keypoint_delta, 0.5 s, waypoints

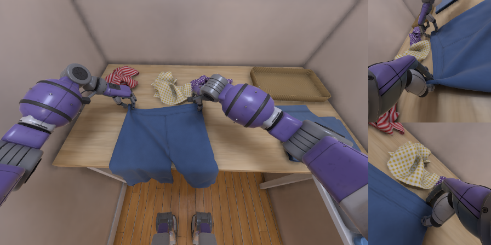R 65 495 423, 0 100 0, -20 0 98, 39, tips 16 19 125, 24 73 125, 6 74 125, -10 40 66. L -257 478 392, 0 100 0, -91 0 -42, 0, tips 17 -44 122, 24 -57 125, 5 -54 124, -10 -43 56. Base. Head 0 57. Camera 1313, 0 84 54, 100 0 0

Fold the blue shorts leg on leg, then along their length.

R501501497494500528506500471t499515500i499485500m500485500r500500501 L500500500t500485493i498511495m500508496r500501501 B500500500 E500500
